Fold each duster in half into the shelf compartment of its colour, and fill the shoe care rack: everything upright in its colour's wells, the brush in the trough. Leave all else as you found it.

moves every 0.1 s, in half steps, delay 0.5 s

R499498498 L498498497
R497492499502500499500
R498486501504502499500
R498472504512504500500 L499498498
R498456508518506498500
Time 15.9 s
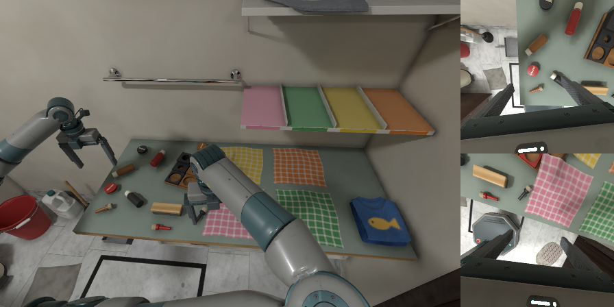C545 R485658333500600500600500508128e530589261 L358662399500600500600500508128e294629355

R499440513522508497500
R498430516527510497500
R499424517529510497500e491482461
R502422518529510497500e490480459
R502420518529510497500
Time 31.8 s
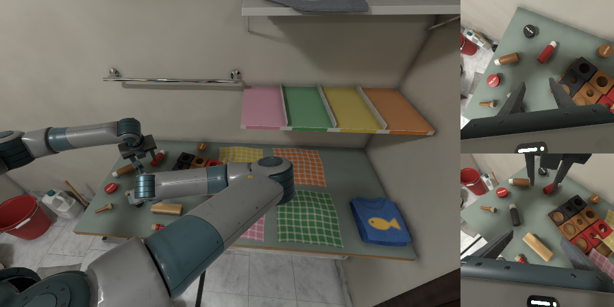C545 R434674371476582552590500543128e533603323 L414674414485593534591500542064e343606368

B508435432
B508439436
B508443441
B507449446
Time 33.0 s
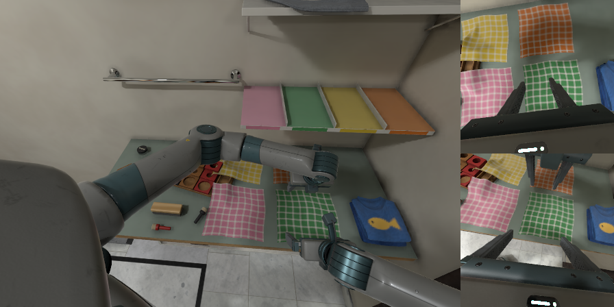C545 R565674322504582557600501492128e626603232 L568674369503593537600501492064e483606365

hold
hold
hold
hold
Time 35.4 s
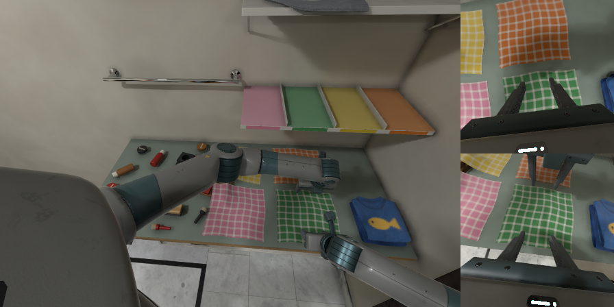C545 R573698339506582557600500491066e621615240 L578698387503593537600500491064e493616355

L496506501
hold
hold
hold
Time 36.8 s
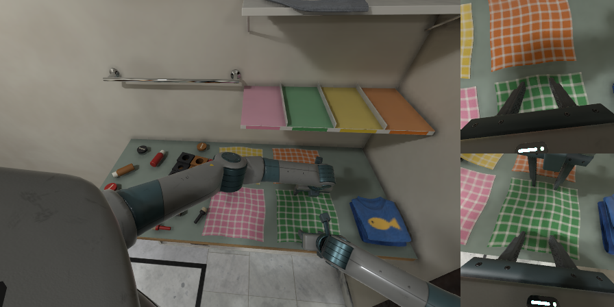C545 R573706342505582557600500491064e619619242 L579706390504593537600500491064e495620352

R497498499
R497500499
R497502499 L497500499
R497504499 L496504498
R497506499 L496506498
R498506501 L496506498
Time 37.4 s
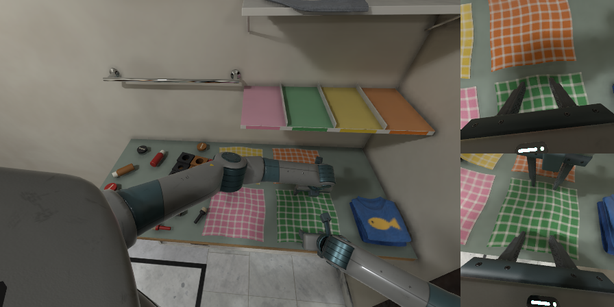C545 R574706342505582557600500491064e619619242 L579706390504593537600500491064e495620352

R498506501 L497506499
R498506501 L496506498
hold
hold
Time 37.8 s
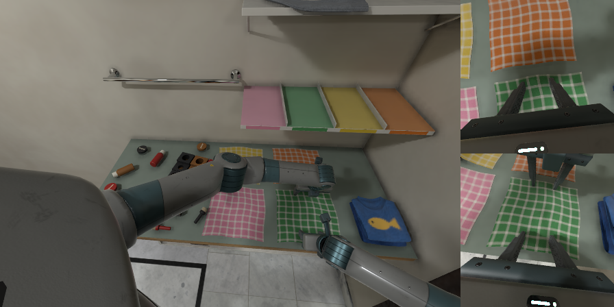C545 R574706342505582557600500491064e619620242 L579707389504593537600500491064e495621351

hold
R498504501500500500492 L496506498500500500492
hold
L497504499
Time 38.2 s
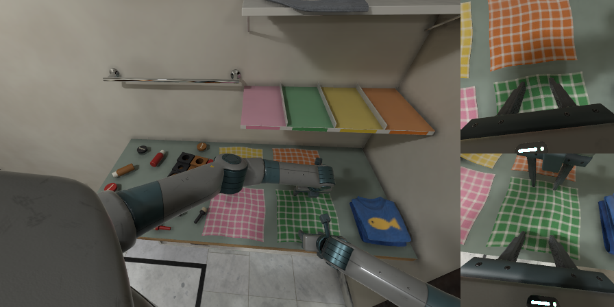C545 R574707342505582557600500491064e619620242 L579707389504593538600500491064e495621351

hold
hold
hold
hold
R498504501500500500504
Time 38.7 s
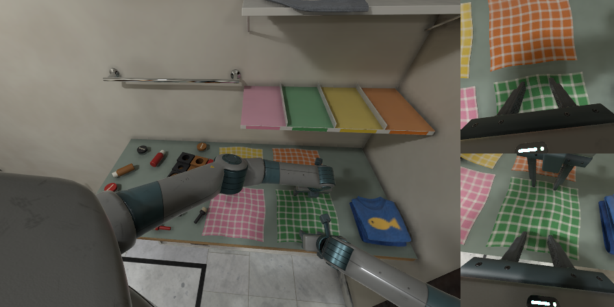C545 R573707342505582557600500491057e619620242 L579707389504592538600500491064e495621351

R498504501500500500494 L496504498500500500493
hold
hold
hold
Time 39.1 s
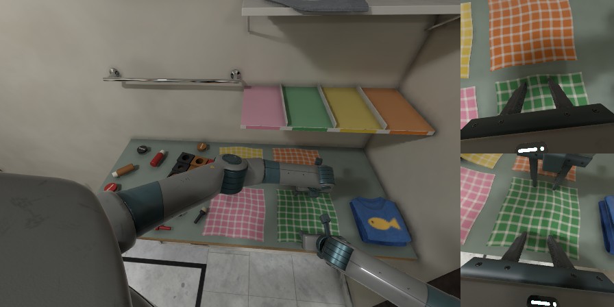C545 R573707342505582557600500491057e619620242 L579707390504592538600500491057e495621351

R499504498499500498493 L497504499497500499493
hold
R499506498
L497504499500500500500
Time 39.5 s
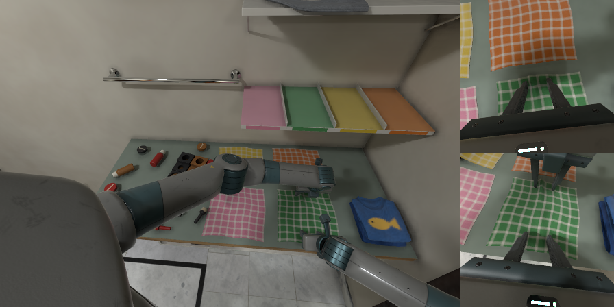C545 R573707343505582558600500491051e619620242 L579707390504592538600500491051e495621351

R499506498498500501493 L497504499500500500493
hold
hold
hold
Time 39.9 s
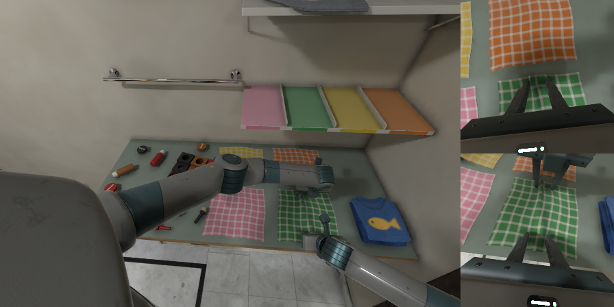C545 R573707343505582558600499491044e619620242 L579707390504593537600500491044e495621351

R499504498499500498493 L496504498500500500493
hold
R499506498
hold
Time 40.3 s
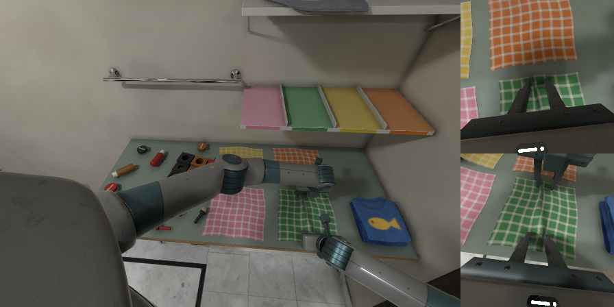C545 R573707343505582558600500491038e619620242 L579707390504593537600500491038e495621350

R499506498500502500492 L496504498500500500492
hold
hold
R499504498497500499500
R499506498497500499493 L497504499500500500493
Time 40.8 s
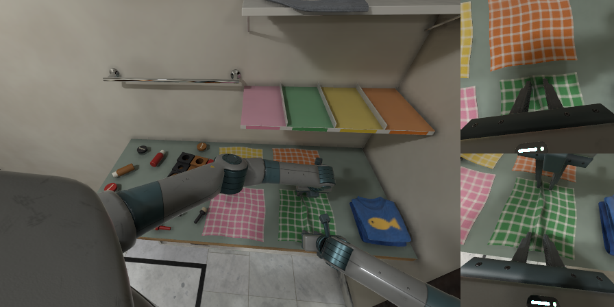C545 R573707343505582558600500492032e619620242 L579707390504593537600500491032e495621350

hold
hold
hold
R499506498500500500493 L497506499500500500492
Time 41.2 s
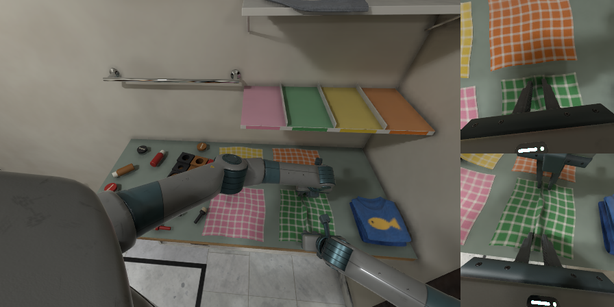C545 R573707343505581558600500491025e619621242 L579707389504593538600500491025e495621351

hold
L499504498
hold
R499506498497500499494 L499504498499500498495
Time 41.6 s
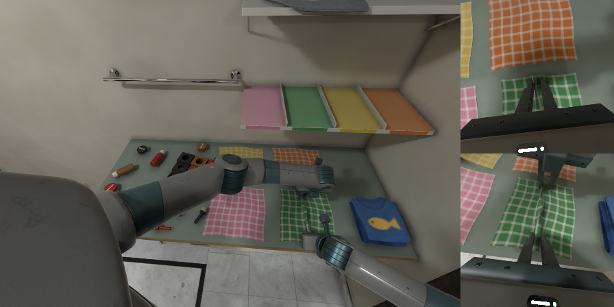C545 R573707343506582558600500491018e619620242 L579707389504593538600500491019e495621350

hold
hold
hold
R499506498500500500494
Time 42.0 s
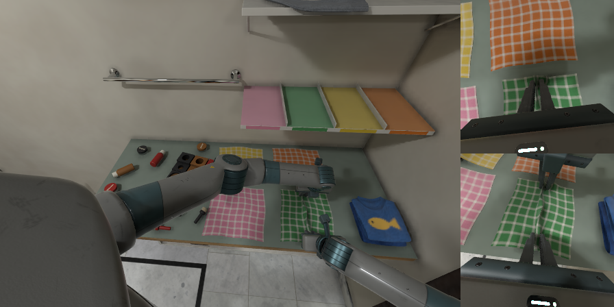C545 R573707343505581558600500491014e619621242 L578707390503592538600500491013e496621350

hold
hold
hold
hold
hold
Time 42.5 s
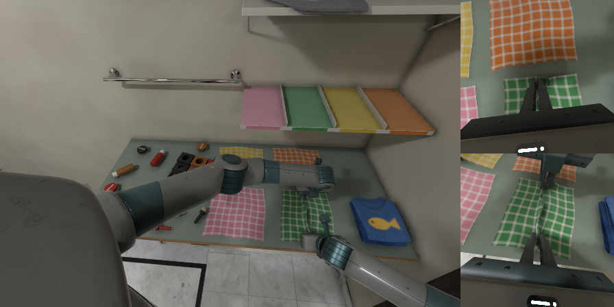C545 R573707343505582558600500491012e619620242 L578707389503593538600500491007e495621350

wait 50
R501502497 L499498498
R501496497 L499492498
R501484497497500499500 L499480498
R498470497 L499466498500502500495
R498458497 L497454499
R496452498 L496450498
R499450498498502501500 L498452497
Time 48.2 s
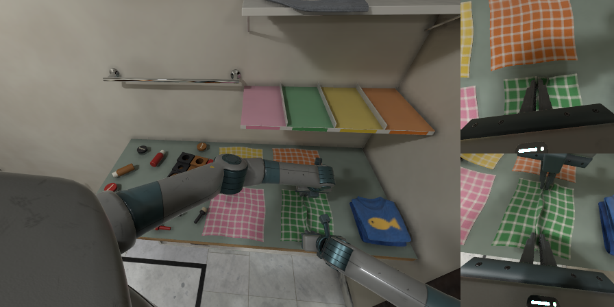C545 R573707343505581558600500491012e619621242 L578707389503593537600500491006e495621351

R497448499 L499452496
R497448499e508464509 L497450495499500498500
R497450495499500498500 L494448494499500496500
R496448493499500496500 L494448494498500494500
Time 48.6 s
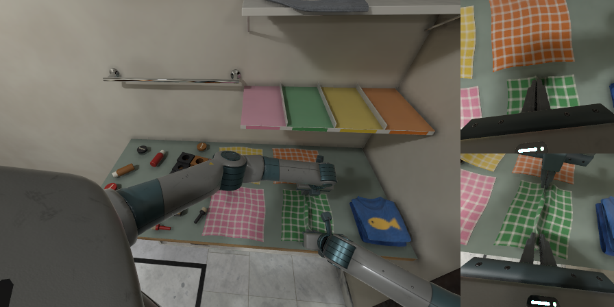C545 R574702342505582557600499491012e620617241 L579702389504593537600500490002e494618354

R497450492498500494500 L495448492499500491500e480478525
R497448492498500494500 L496448491499500491500
R498448489 L497450488498500489500
R496448491499500496500 L496450491498500489500
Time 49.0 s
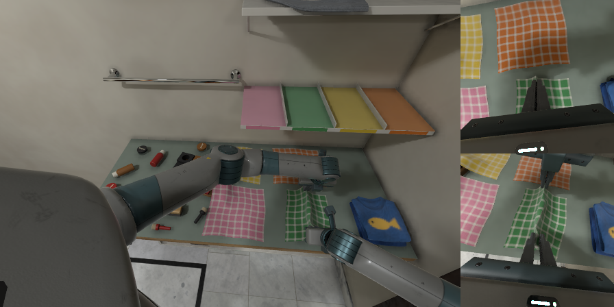C545 R574693342505582557600500490012e622611242 L579694389504593537600499490002e492615357

R496450491498500494500 L497450492498500489500
R495450492498500494500 L496448493498500489500
R495450492498500494500e504468509 L496450493498500489500
R496454493499500496500e504468507 L495454492499500491500
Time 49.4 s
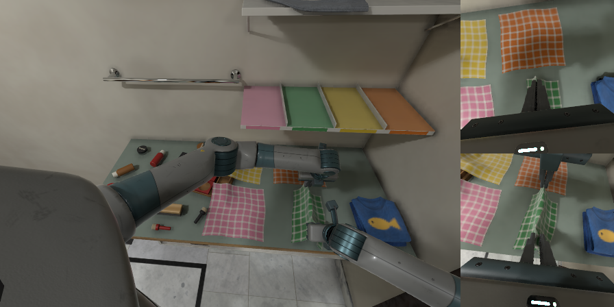C545 R574685341508582556600497490012e623606242 L578685387509592537599494490002e487611362

R497460492499500496500 L496458491499500491500
R497468495499500496500 L497466492500500493500
R497476495 L498476494
R496486498 L498486497501500497500
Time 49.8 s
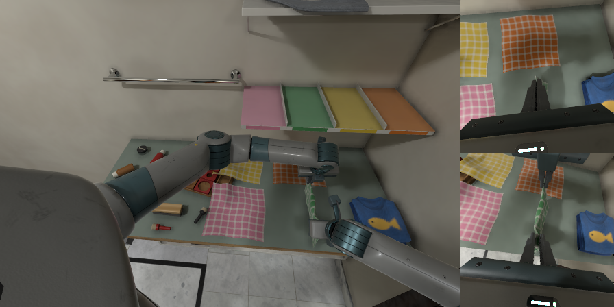C545 R573676339510582556599494490012e624602243 L578677386515592536599488490002e483609366

hold
L497496499
hold
hold
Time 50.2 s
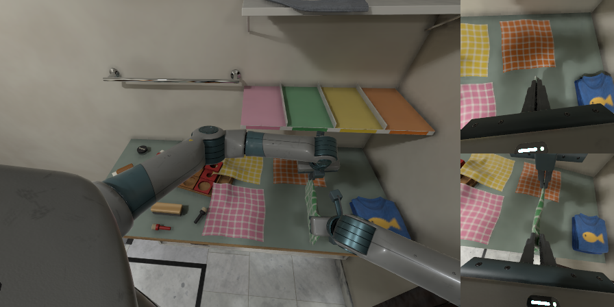C545 R573670338512582555599492491012e625598243 L578670385519591536598483490002e480607368

hold
hold
hold
hold
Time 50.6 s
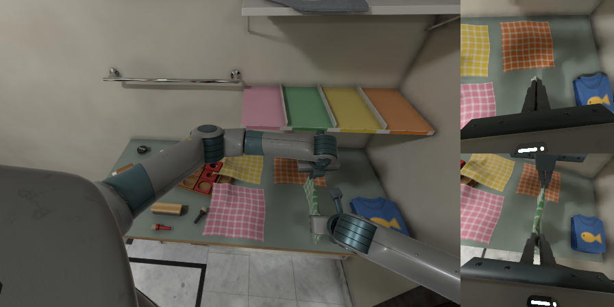C545 R573669338513582555599491490012e625597243 L578669385520591536598483490002e480607368

hold
hold
hold
hold
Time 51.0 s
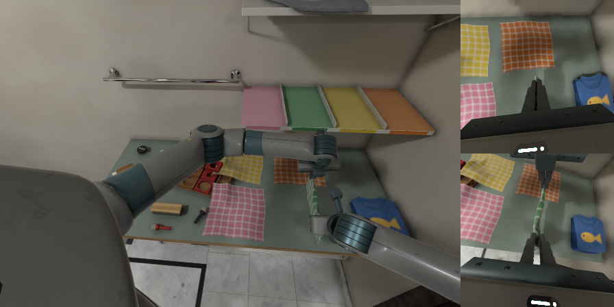C545 R573669338513582555599491490012e625597243 L578669385520591536598483490002e480607368

hold
hold
hold
hold
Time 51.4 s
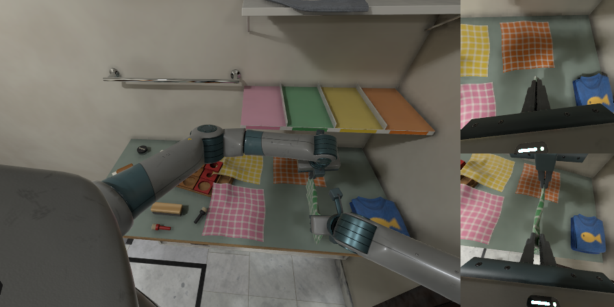C545 R573669338513582555599491490012e625597243 L578669385520591536598483490002e480607368

hold
hold
hold
hold
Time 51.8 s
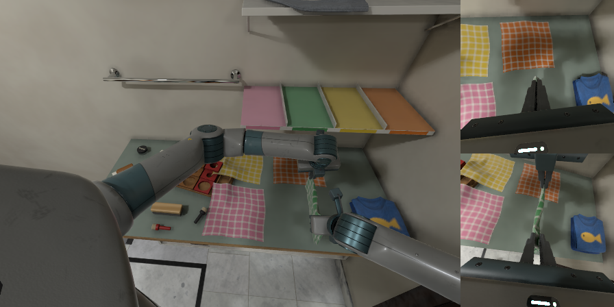C545 R573669338513582555599491490012e625597243 L578669385520591536598483490002e480607368

hold
hold
R499490498 L497490499499500496500
R499480498501500497500 L499482498500500493500e491492508
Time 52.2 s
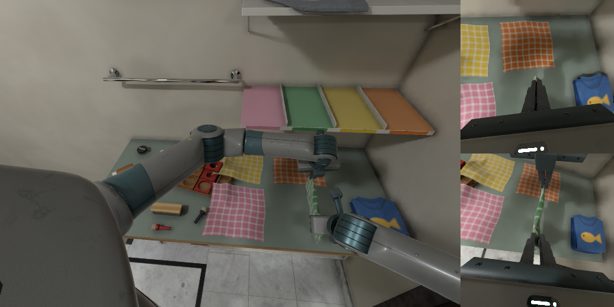C545 R573669338513582555599491490012e625597243 L578669385520591536598483490002e480607368

R501464497 L498468497500500488500
R499452496501500494500 L498454494499500484500
R502440492500500493500e502460506 L499442491496500479500
R502434492499500491500e503450508 L502432492496500476500
R503432491499500491500 L502428492497500473500
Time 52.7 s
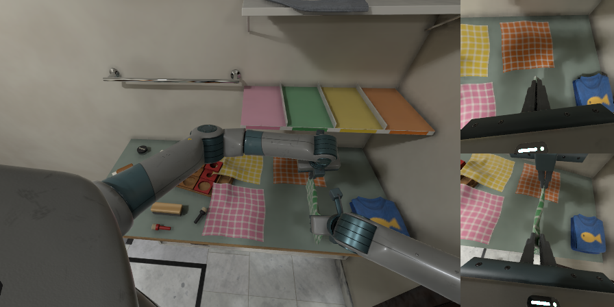C545 R573668338513582555599491490012e625597243 L578669385521591536598482490002e479606369

R502432492499500491500 L500428493497500473500
R503430491499500491500 L501428494497500473500
R503428491499500491500 L501428494497500473500
R503428491500500493500 L501428494497500473500e463492517
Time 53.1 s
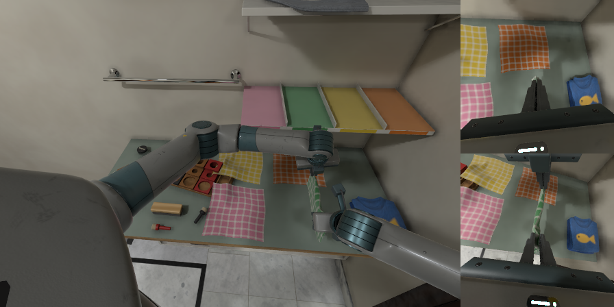C545 R574660338515581556599488490012e625590244 L579661384530589535596472491002e474604372

R503428491500500493500 L500428493497500473500
R502428492500500493500e497450502 L501426494497500473500
R503426493499500491500e497442502 L501424494497500473500
R505426497499500491500 L502426496497500473500
